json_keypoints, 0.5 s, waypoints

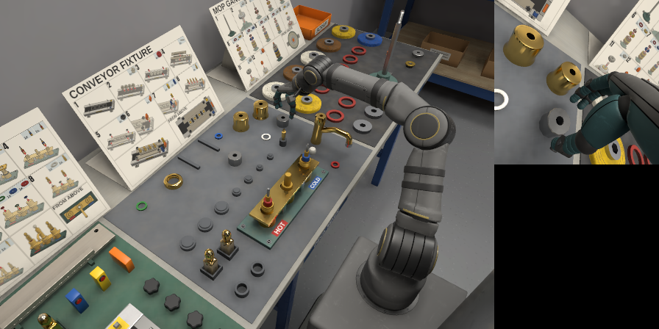R 534 -272 64, 0 1 -100, 93 -36 -1, 51, tips 12 8 105, 20 71 106, 5 71 105. Base. Camera 85 541 779, 41 -56 -72, -81 -59 -1
{"arm": {"points": [534.5, -273.1, 184.0, 500.9, -259.0, 64.3, 566.9, -284.8, 63.7], "thumb": [12.4, 7.5, 104.7], "index": [20.4, 70.5, 105.7], "middle": [5.4, 71.3, 105.4]}, "base": [0.0, 0.0, 0.000]}

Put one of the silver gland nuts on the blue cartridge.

{"arm": {"points": [542.1, -278.6, 142.0, 509.3, -265.3, 22.0, 574.6, -292.4, 22.0], "thumb": [12.5, 8.1, 104.7], "index": [20.4, 70.3, 105.7], "middle": [5.4, 70.6, 105.4]}}
